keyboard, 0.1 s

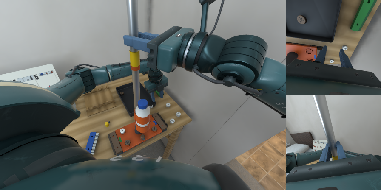R -22 106 287, -83 3 56, 56 0 83, 21. L 80 482 450, 14 99 -7, 89 -10 44, 41. Base. Head 32 46. Camera 565, 0 72 70, 100 0 0

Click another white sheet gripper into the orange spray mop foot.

R> x21 L> d16 f7 w1 k2 q5
